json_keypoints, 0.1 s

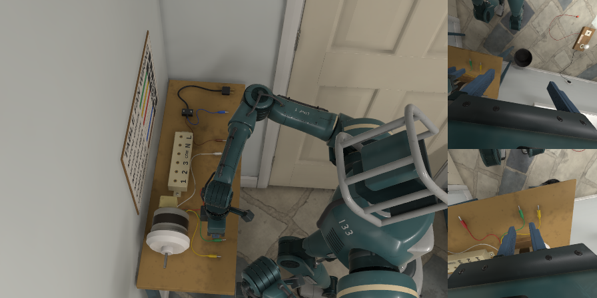R 440 -6 94, 2 2 -100, -3 100 2, 28. L 336 247 260, 0 0 -100, 0 100 0, 110. Base. Camera 406 554 1405, 2 -54 -84, -100 -6 2
{"right": {"points": [437.3, -8.4, 213.8, 440.9, -30.5, 93.5, 439.5, 17.6, 94.2]}, "left": {"points": [335.6, 246.8, 380.4, 335.8, 311.8, 260.3, 336.0, 181.8, 260.4]}, "base": [0.0, 0.0, 0.000]}

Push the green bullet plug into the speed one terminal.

{"right": {"points": [440.4, -6.7, 211.7, 440.7, -30.4, 91.7, 440.7, 17.7, 91.8]}, "left": {"points": [335.6, 247.0, 380.4, 335.8, 311.9, 260.4, 336.1, 181.9, 260.5]}, "base": [0.0, -0.2, 0.000]}
